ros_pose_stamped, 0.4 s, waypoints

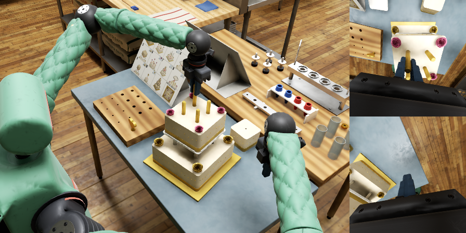R 697 -344 265, 0 0 -100, -26 -97 0, 0. L 706 53 354, 0 1 -100, -1 -100 -1, 14. Base. Camera 16 -749 1151, 45 60 -66, 81 -59 1
right_pose: {position: {x: 0.6970, y: -0.3441, z: 0.2648}, orientation: {x: -0.991, y: 0.131, z: -0.001, w: 0.002}}
right_gripper: {position: 0.0000}
left_pose: {position: {x: 0.7064, y: 0.0535, z: 0.3541}, orientation: {x: -1.000, y: 0.003, z: -0.002, w: 0.005}}
left_gripper: {position: 0.0138}
base: {forward: 0.0000, left: 0.0000, turn_left: 0.000}

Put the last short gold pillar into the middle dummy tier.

right_pose: {position: {x: 0.6972, y: -0.3438, z: 0.2649}, orientation: {x: -0.991, y: 0.131, z: -0.001, w: 0.002}}
left_pose: {position: {x: 0.7070, y: 0.0535, z: 0.3090}, orientation: {x: -1.000, y: 0.003, z: -0.002, w: 0.004}}
left_gripper: {position: 0.0000}
